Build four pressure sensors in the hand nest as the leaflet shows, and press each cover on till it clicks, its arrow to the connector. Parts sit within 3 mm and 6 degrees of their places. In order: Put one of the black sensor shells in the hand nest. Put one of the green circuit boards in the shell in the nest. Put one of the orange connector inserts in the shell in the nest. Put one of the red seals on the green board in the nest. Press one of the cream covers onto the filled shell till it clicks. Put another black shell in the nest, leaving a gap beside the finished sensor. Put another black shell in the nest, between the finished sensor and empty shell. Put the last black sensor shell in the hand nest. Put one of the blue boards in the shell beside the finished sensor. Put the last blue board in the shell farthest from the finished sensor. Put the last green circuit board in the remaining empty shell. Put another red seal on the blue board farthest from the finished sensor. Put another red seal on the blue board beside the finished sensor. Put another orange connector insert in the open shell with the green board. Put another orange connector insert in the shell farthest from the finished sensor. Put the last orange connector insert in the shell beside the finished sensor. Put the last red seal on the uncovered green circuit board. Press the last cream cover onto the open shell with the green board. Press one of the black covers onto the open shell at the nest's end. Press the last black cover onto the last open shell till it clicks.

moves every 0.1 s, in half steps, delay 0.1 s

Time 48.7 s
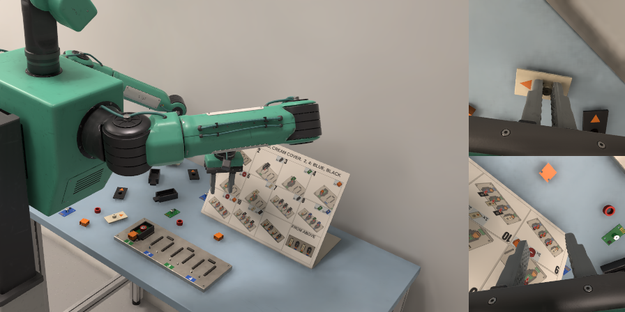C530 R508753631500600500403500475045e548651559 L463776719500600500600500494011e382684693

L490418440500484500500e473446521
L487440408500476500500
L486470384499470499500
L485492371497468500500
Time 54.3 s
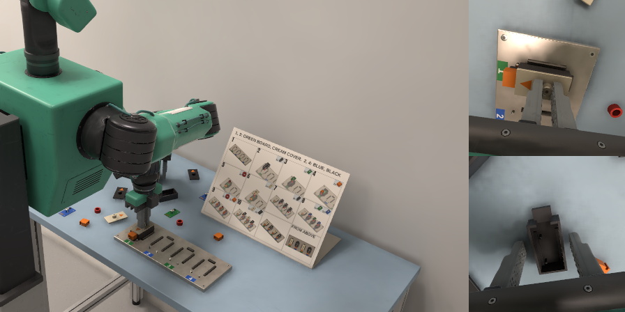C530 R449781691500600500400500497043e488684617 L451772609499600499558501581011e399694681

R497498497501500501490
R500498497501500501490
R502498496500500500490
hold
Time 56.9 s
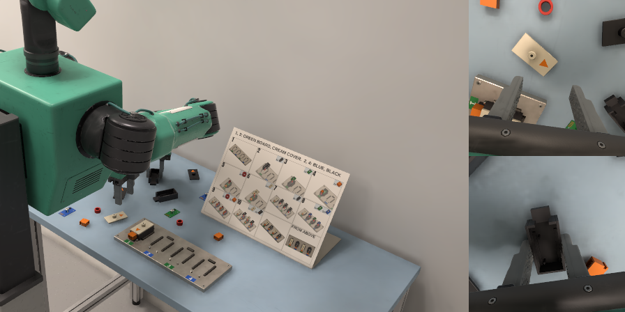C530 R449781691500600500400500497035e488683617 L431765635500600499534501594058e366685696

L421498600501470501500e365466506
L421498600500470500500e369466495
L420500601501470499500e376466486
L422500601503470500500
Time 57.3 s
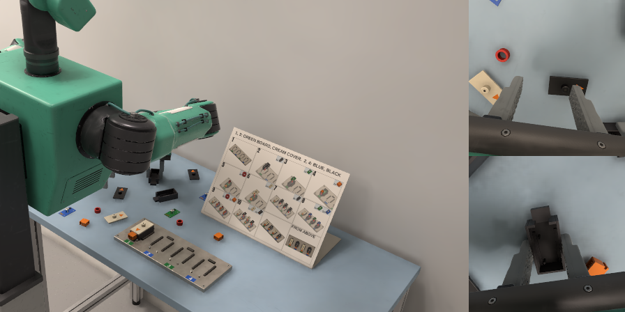C530 R449781691500600500400500497035e489683617 L414765657500600499512501599058e337678698

R502494496 L425500596501470501500
R503470494 L434502585501474501500
R504442490 L444508569501478501500
R509418466500504500500 L463516549500486500500
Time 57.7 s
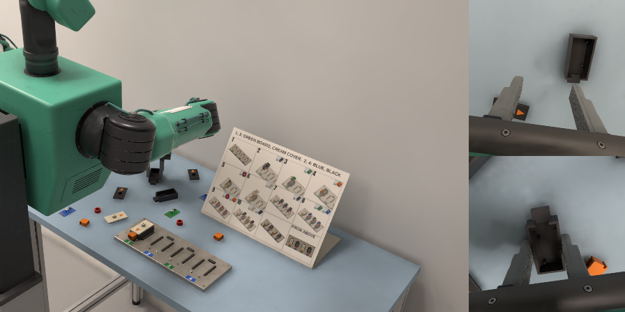C530 R449779691500600500400500497035e490682617 L398765678500600499491501600058e315673692

R519416438500510500500e573426478 L481520526501492499500
R529440406500516500500e586434463 L491514508
R537470382499520501500e589452451 L497504500
R540490371499522501500 L500498497501500501500
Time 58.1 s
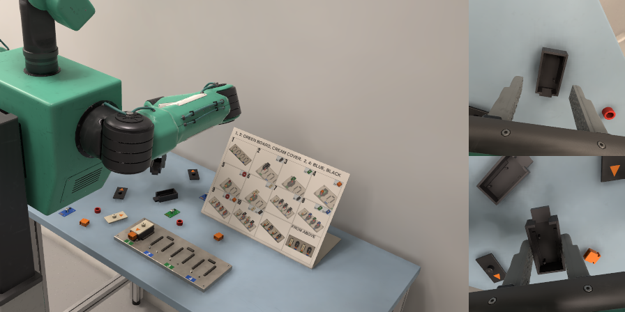C530 R453764680500600501400500504035e505667612 L393769685501600500483501599058e309672690

R540498371497522500500
R539500369497522500500
R539502369497522500500
R540500371500524500500
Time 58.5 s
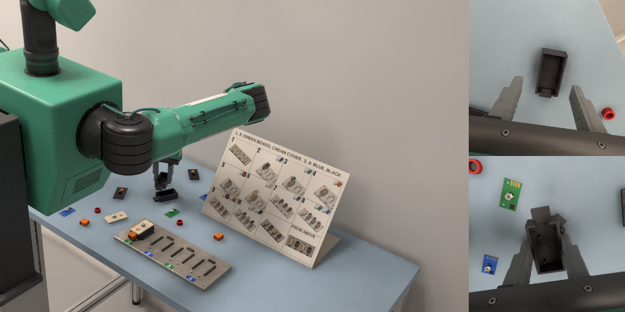C530 R461763653500600501402500520035e522661599 L393769685500600500483500599058e309672690

R540500371500524500500e560484429
R539502369497522500500 Le506498503
R540502368497522500500
R540500371500522500500e559514397
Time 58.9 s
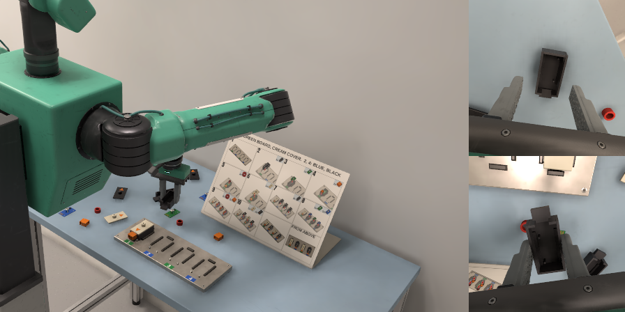C530 R469763626500600501407500536035e536657584 L393769685500600500483500599058e309672690

R540502368500522500500e561536373
R540504371499522499500e555552357
R538508378499520499500e540548357
R531526399500516500500e525554369
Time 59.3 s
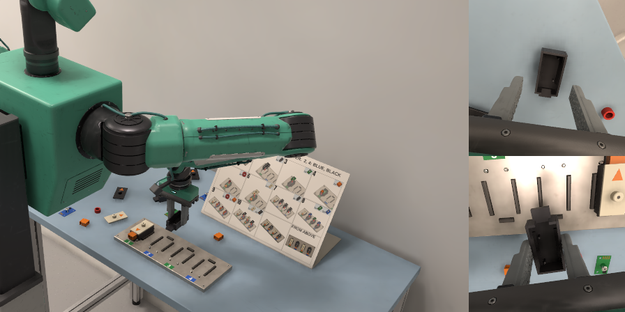C530 R478763600500600501414500551035e548663558 L393769685500600500483500599058e309672690

R523538428500512500500e511548401
R512546461499508499500
R505542487
R499526499
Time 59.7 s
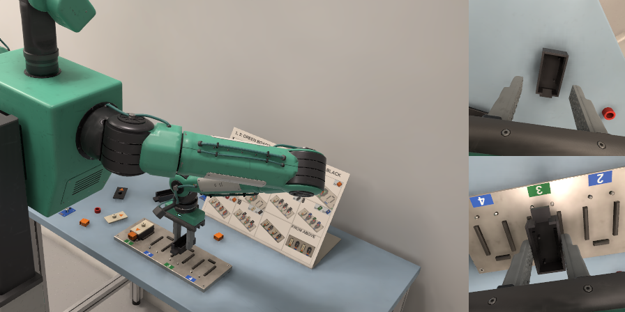C530 R483770583500600500419500559035e551673537 L393769685500600500483500599058e310672690

hold
hold
hold
hold
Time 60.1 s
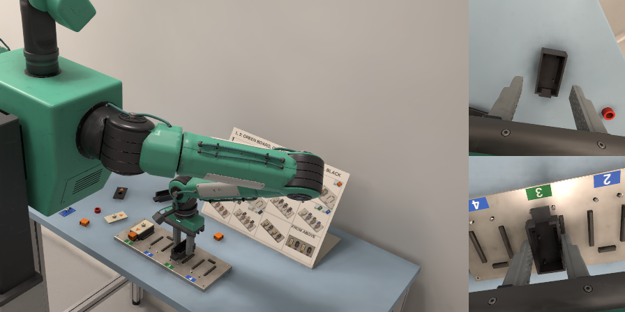C530 R483774583501600500419500559035e551675537 L393769685500600500483500599058e310672690

hold
hold
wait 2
R496500498 L496518501
R494500497499498501500 L494538506
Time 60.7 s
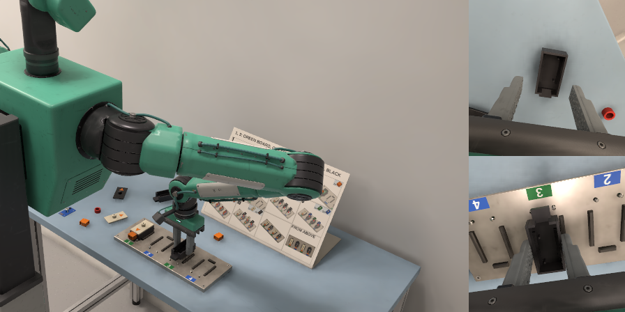C530 R483774583501600500419500559035e551675537 L393769685500600500483500599058e310672690

R496504498 L494546503
R499508499 L497538503
R499510499 L499528499
R500510497 L500514497
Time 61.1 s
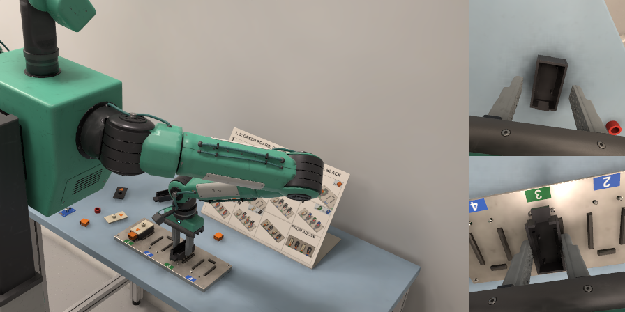C530 R482775583500600499418500558035e551676538 L392778686500600500483500599058e311676690

R500510497 L500506497
R497510497
R499508499
hold
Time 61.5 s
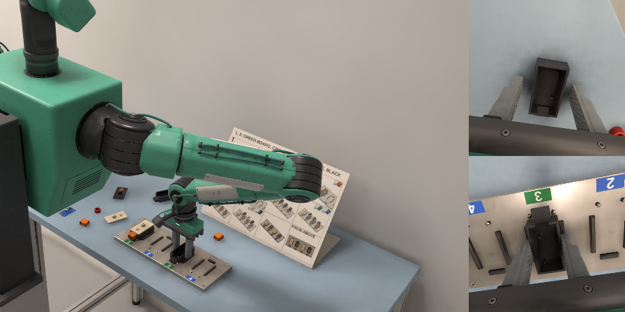C530 R482777583500600499418500558035e550678538 L392780686500600500483500599058e312677691

L499498499500498500460
L499498499500498500460
L499498499500500500460
L499498499500500500465
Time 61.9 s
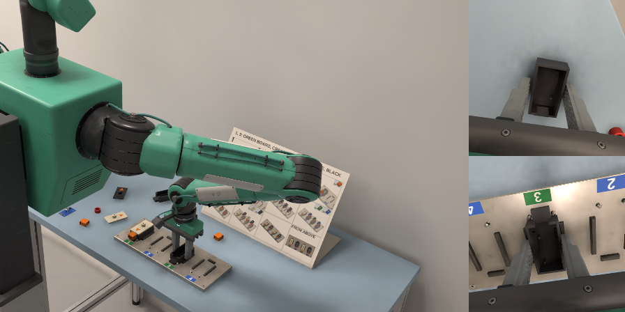C530 R482777583500600499418500558035e550678538 L392780686500600500482500598035e312677691

hold
hold
R500502500501500499510
R500502500501500499508
R499500499500500500500
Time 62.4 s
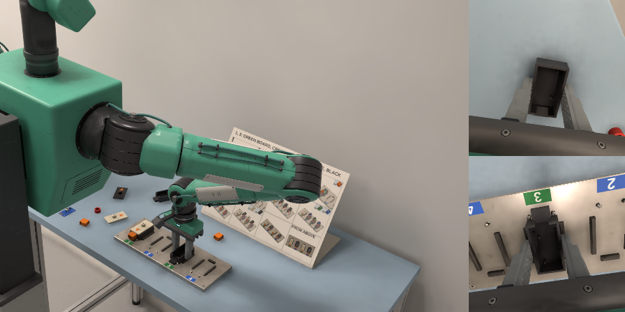C530 R482778583500600500419500558045e550678538 L392780686500600500482500598035e312677690

R500498497
R500492497
R500470500e504478502
R496446510500502500500e505466509
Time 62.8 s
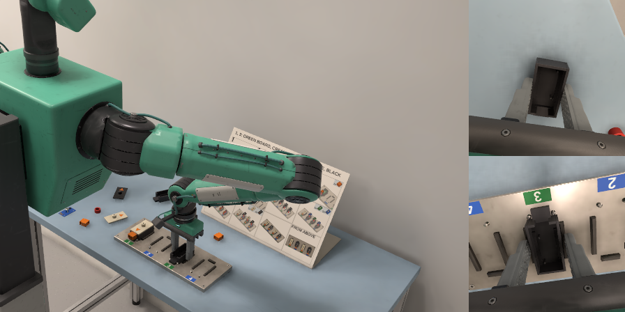C530 R482777583500600500419500558043e550678538 L392780686500600500482500598035e312677690

R486442546500508500500e499472542
R478452587500514500515e489484579 L500494497e507494504
R473470617500518500500e479496603 L501470499500502500500
R470488625500520500500e469506610 L506442494500506500500
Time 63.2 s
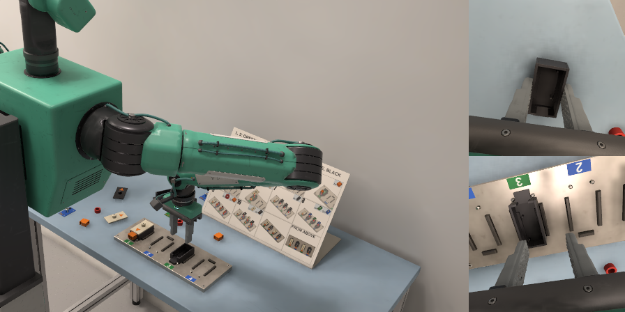C530 R480767593500600500422500562057e550673547 L392780686500600500482500598035e312676691

R468496629500522500500e460514609 L521420472500520500500
R467498628501522501500e456512602 L540416446500536500500
R468498627501520501500 L563442421500556500500
R471498629501520501500 L580476402500572500500
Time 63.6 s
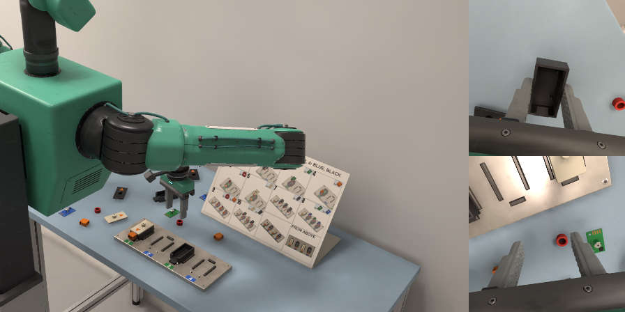C530 R473765621500600499432501574058e542674569 L396765681500600500497500600035e312671692

R473498628501520501500 L588496395500578500500e625520533
R473500622503520500500 L588498395500578500500e637516527
R475504607503518500500 L588496392500580500500e645514519
R479510586501516499500 L586498390500580500500
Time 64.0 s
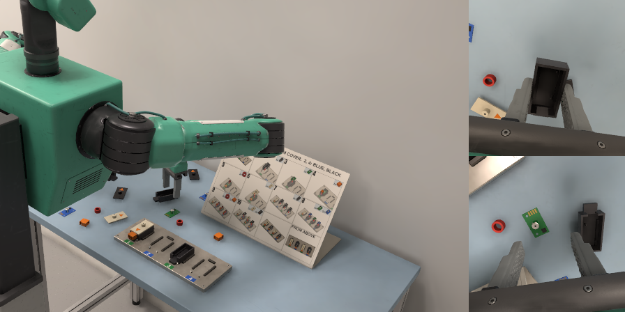C530 R466766652500600499446500584058e527678591 L416763657500600500556500583035e344675699

R487520556501510499500 L586498390500578500500
R494528531503506500500 L588498392500578500500
R498522510 L588498392500578500500e654506470
L586498393500578500500e648500459
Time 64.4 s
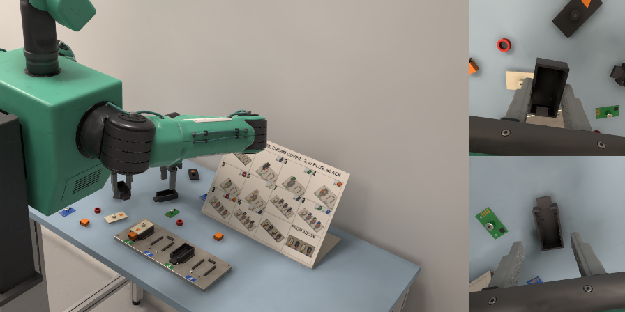C530 R464770663500600499451500587058e521682597 L432762637500600500590500544035e369678697

L588498392499580499500e644498446
L586498393499578499500
L585498395499578499500
L582502400500574500500
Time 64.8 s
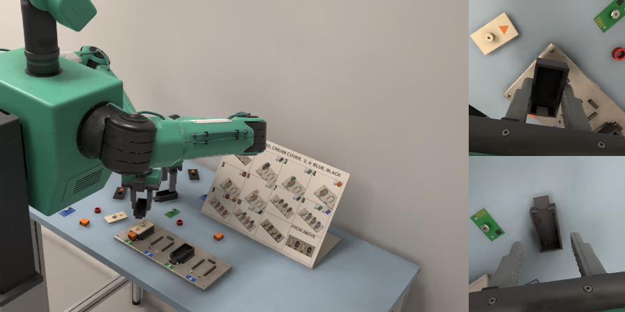C530 R464771663500600500452500587058e521682597 L451763615500600500599500488035e400677686

L567518417500562500500
L550536436499546499500
L525546465499526499500
L506542489
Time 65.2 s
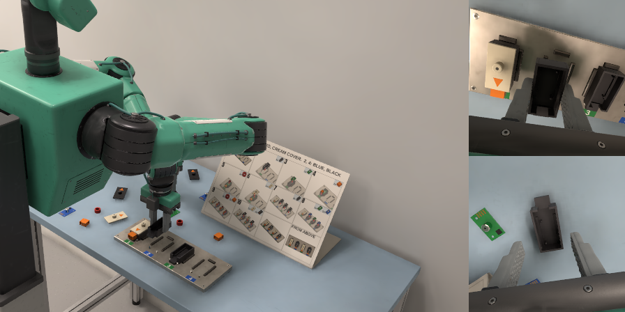C530 R464771663500600500451499587058e521682597 L466767597500600500584500445035e420680671

L497526500
hold
hold
R499498499
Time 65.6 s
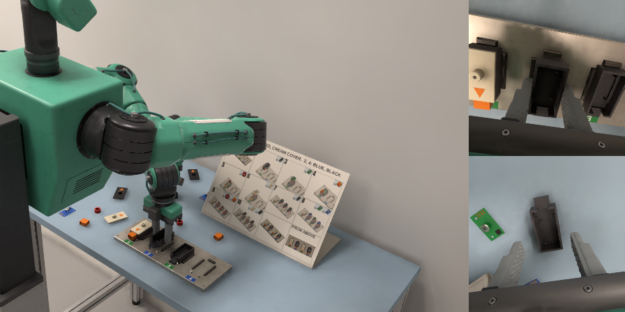C530 R464771663500600500451500587058e521682597 L467773596500600499581499442035e421683668

R499502499 L499500499
R494518500 L499504499
R490536498500498500500 L496508498
R492540497 L496510498
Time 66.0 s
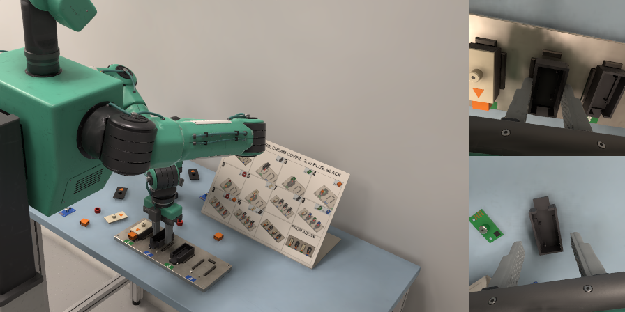C530 R463774663500600500451500587058e520683597 L467773595500600500581500442035e421683668

R496534498 L499510499
R497526497 L499510499
R499516499 L499510499
R499506499 L499506499
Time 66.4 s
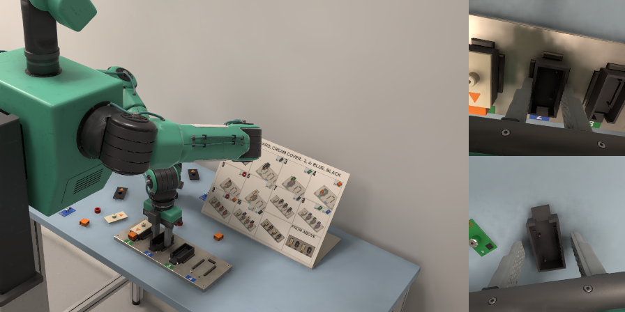C530 R463781662500600500451500587058e518688597 L467776595500600500581500442035e421685668

hold
hold
R497498500500500500460
R497498500500500500460
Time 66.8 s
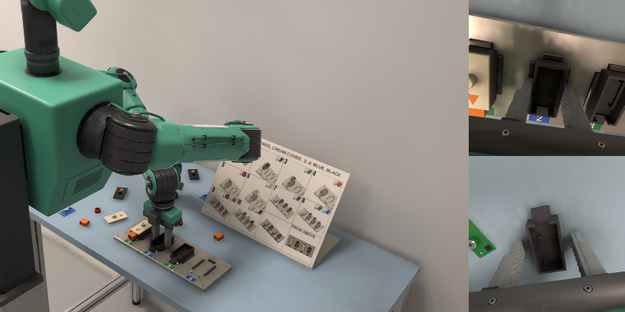C530 R463781662500600500451499587056e518688597 L467777595500600500581499442035e421686668

R499498499500500500460
R499498499500500500490
R499498499500500500490
R499498499500500500490
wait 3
